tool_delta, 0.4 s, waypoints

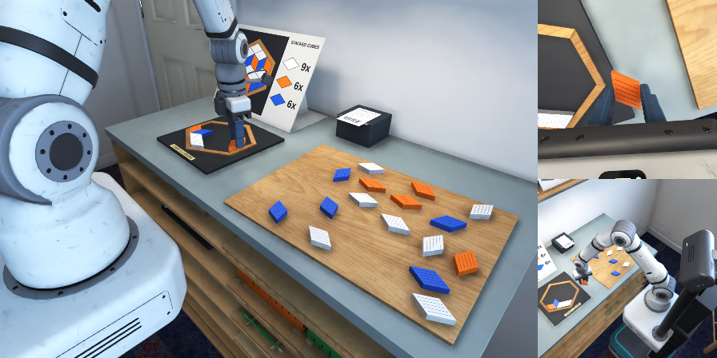R -89 386 784, 0 100 -1, 42 -1 -91, 33. Base. Camera 466, -1 54 84, 100 2 0

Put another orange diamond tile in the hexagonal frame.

R474360503501500471498
